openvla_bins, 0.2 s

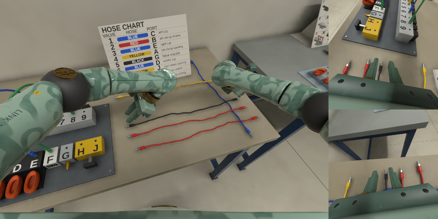R 344 -89 699, 63 18 75, 44 72 -54, 31. L -141 27 611, -68 59 44, -28 -76 58, 29. Base. Head 0 53. Camera 582, 0 -60 -80

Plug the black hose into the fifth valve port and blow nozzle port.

128 135 138 128 129 128 71 129 135 138 128 127 129 67 128 128 128 128 128
